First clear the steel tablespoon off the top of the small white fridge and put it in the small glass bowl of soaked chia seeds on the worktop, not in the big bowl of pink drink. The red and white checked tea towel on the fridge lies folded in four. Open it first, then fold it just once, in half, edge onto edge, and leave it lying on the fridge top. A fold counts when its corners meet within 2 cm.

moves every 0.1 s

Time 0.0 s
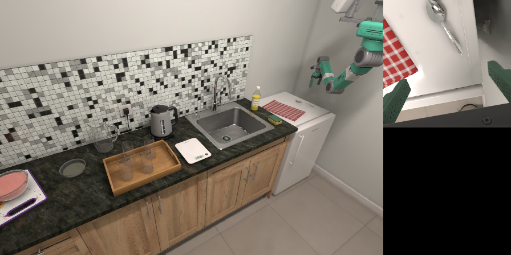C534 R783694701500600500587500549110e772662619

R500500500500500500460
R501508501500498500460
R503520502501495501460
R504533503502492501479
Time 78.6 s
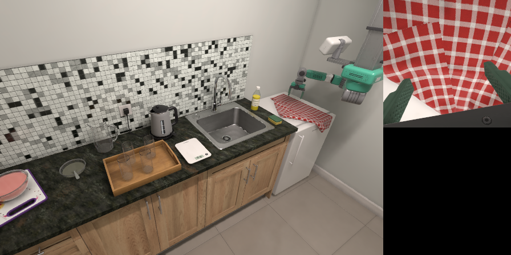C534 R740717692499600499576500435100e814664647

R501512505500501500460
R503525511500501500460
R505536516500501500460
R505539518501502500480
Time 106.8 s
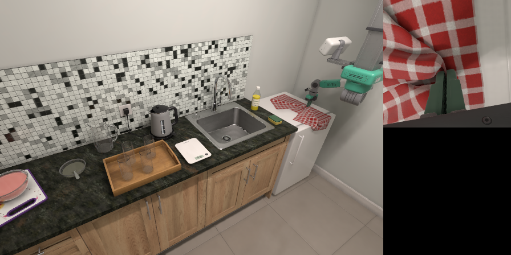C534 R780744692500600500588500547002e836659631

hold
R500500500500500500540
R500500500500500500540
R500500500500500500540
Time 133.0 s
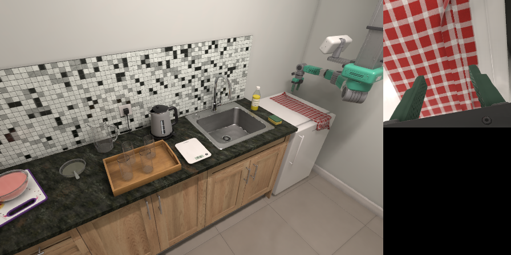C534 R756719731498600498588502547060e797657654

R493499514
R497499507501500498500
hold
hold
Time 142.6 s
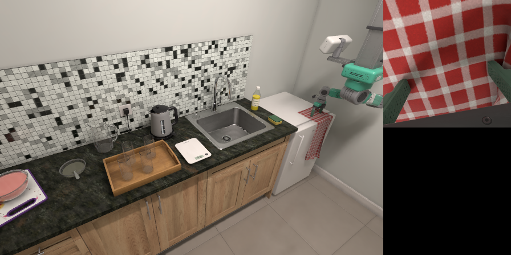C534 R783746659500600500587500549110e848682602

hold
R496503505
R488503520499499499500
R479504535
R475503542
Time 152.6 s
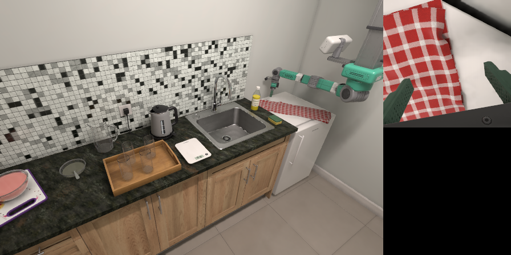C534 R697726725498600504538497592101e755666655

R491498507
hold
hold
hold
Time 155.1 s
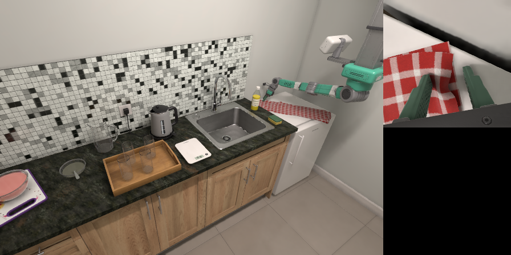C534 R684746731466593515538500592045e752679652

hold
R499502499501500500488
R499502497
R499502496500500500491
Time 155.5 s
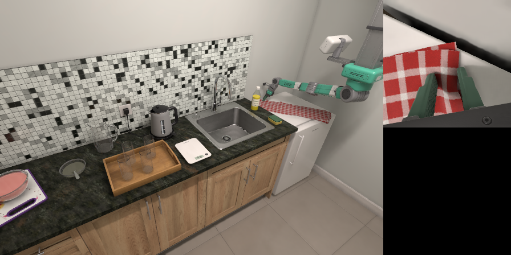C534 R684746731466593515538499592030e753680652

R498502495
R498502495500500499493
R498502494
R498502494500500500495
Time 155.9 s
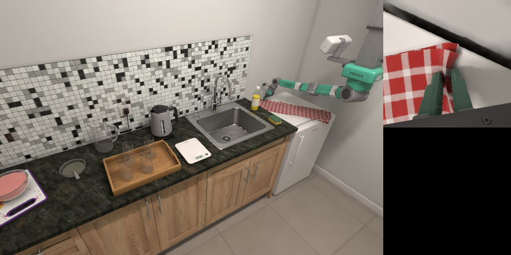C534 R683746730466593515538499592014e755680652

R498503495
R498503495500500500495
R498503494
R499503493
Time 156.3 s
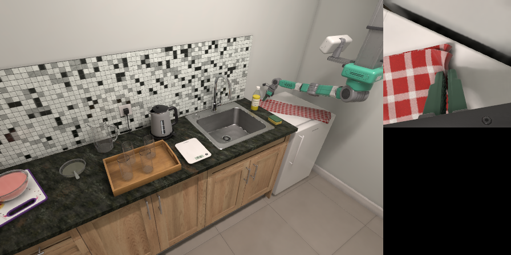C534 R683746728466593515539499592005e757682652

R499503494
R499503495
R499503496
hold
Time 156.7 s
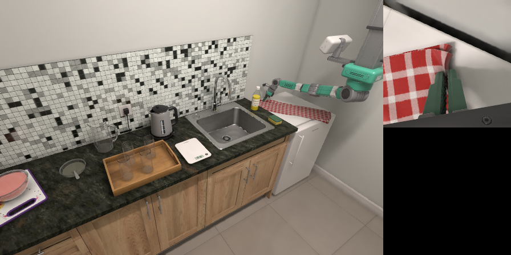C534 R682746727466593516539499592005e758683652

hold
hold
R500500499500500500510
R500500499500500500504
hold
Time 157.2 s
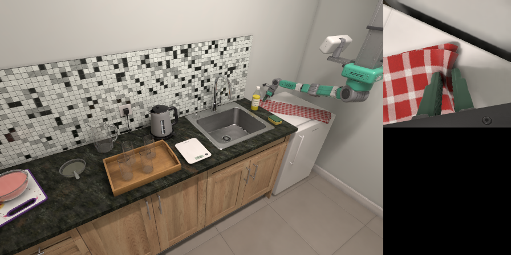C534 R683746726466593516538499592010e758683652

R499499500
R498498501500500501500
R495498503500500503500
R492499504501500504500
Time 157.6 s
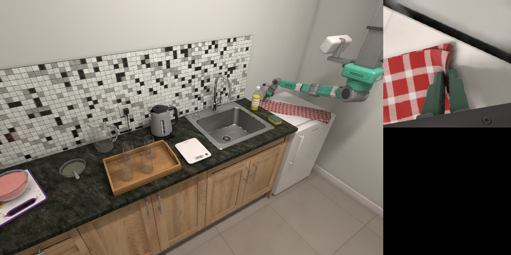C534 R682745727464592515539499592008e758682652

R491500504501499505500
R491500503501499505500
R492500503501500505500
R494499504501500504518
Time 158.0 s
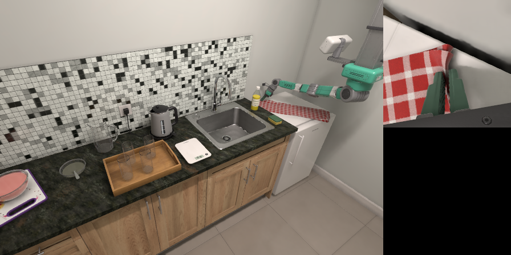C534 R678745728458589516538501593008e756683651

R499499507501500502500
R503498510501500501528
R505498511
R506492507500500500500
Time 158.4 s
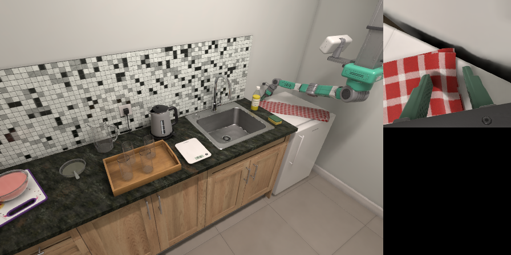C534 R679744732456588517538501593044e753681651

R506482501
R510475497499500497540
R514475494498500494540
R515478493497500490536
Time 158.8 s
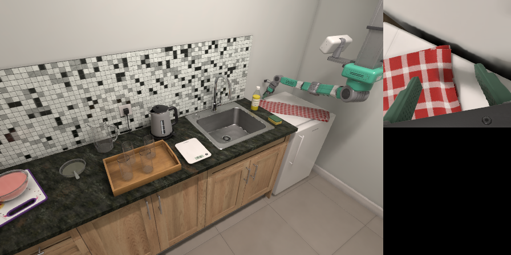C534 R682736731460590516538500593084e759679653

R517483493495500486500
R517486493495500484500
R517488493494500483500
R517490494495500484500
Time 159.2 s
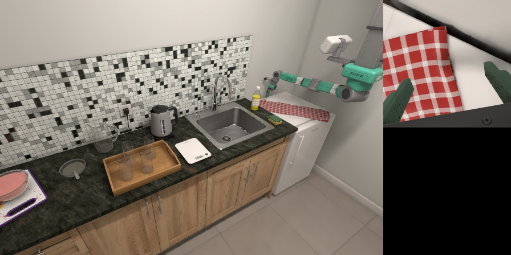C534 R689730728479597510538498593100e756672654

R514491495495500486500
R512493495496500488500
R509494496497500491500
R506497497498500494500
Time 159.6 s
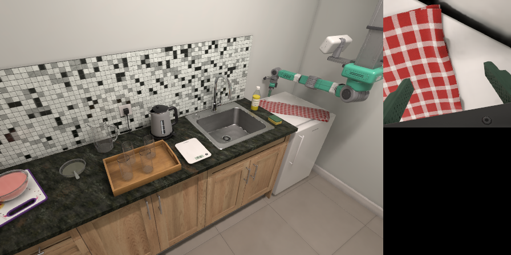C534 R694727727495600505537498593100e749666654

hold
hold
R500500500
hold
R501500500500500500510
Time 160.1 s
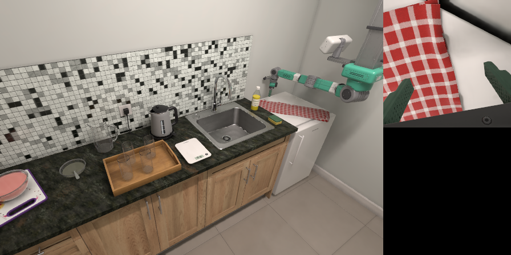C534 R695726726497600504538497593100e748665654

R510500496
R522500490e543510508
R536500485499501500500
R544500480
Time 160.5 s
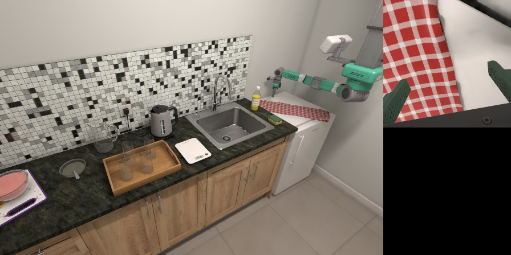C534 R705726722498600504538497592110e762669656

R548500477499501500500
R552500476
R552499476e559513490
R553499476498501499500e557510486
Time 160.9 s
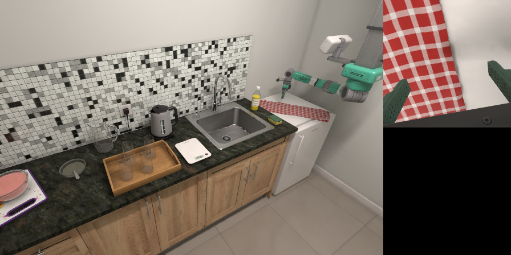C534 R725726713498600504539497592110e787676653

R553499476e552510483
R552499476e549512479
R552499476e547510477
R553500475498501500500e546509474
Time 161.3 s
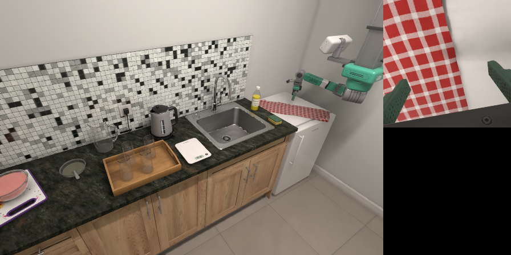C534 R746725703498600503539498592110e808680645

R553499476e546500474
R552499476e546492473
R553499476499500499500e544493470
R553499476498501499500
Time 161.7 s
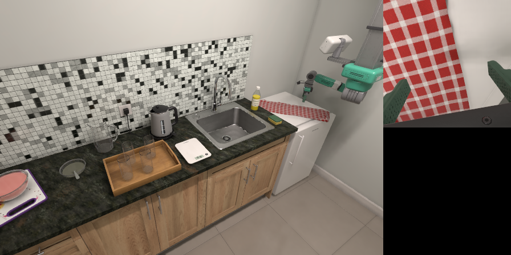C534 R767725693499600502540498592110e826680634

R552499476e538494465
R552498476e539486463
R553499476e536488461
R552499476e530495460
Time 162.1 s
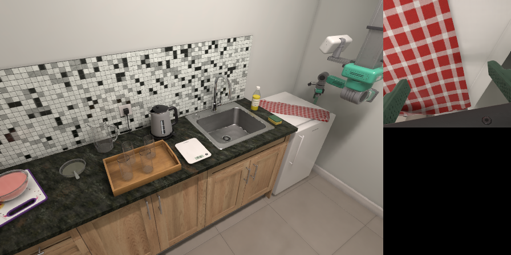C534 R788724684499600501541499591110e841676619

R552499476499501499500e526498459
R552499476e523497459
R548499478
R543499480499501500500
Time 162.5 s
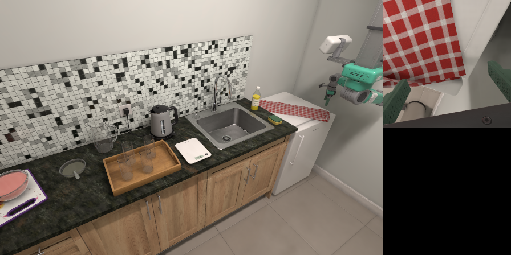C534 R808724674500600501542500591110e851676602

R533499485
R524499489
R516499493
R512500495
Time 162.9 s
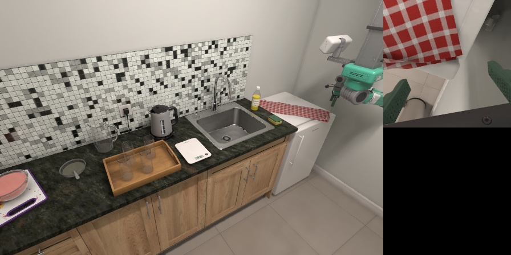C534 R817724670499600500542500591110e854676593

R507500497
hold
hold
hold
R496489496499504500500e503488501
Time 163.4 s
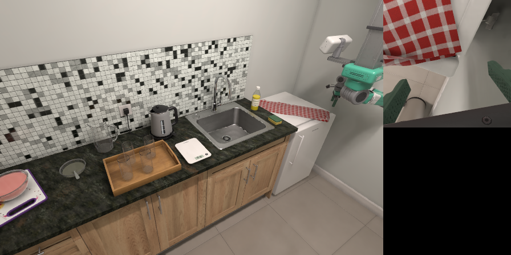C534 R818724670500600500543500591110e855676592

R492477491499509500500e507474499
R488465486500513500500e508468497
R485459483500515500500e508460496
R483455481500516500500e507460495
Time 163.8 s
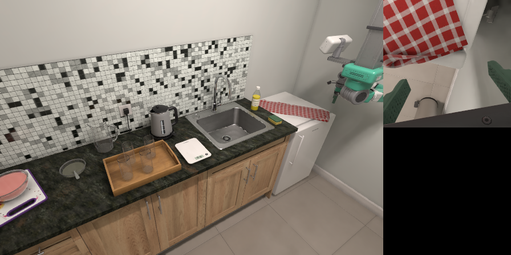C534 R814711665500600500556500583110e857664591

R484454481500517500500e504456496
R485459483499516500500
R487464485499513500500
R490474489499510501500e500476497
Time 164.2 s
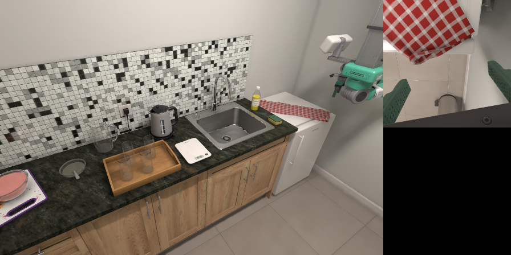C534 R808695658501600500573500569110e859650589

R494482492500507501500e500478495
R497491496e499488498
R498496499
hold
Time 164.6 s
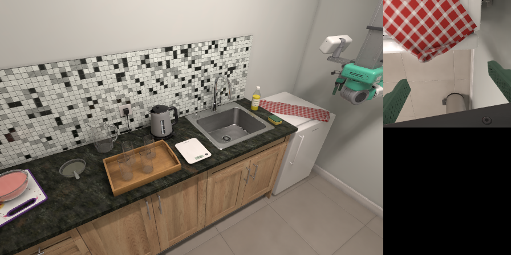C534 R806690656500600500577500564110e859644588

hold
hold
hold
hold
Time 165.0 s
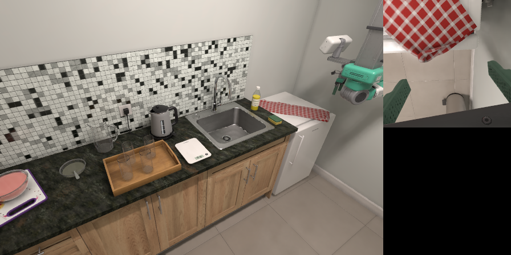C534 R806690656500600500577500564110e859644588

hold
hold
hold
hold
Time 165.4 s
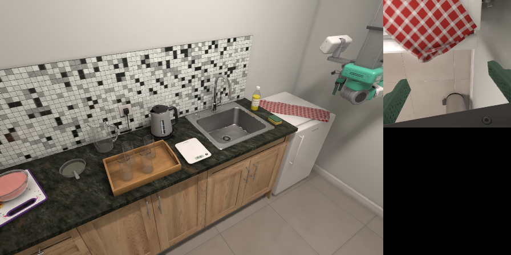C534 R806690656500600500577500564110e859644588

done
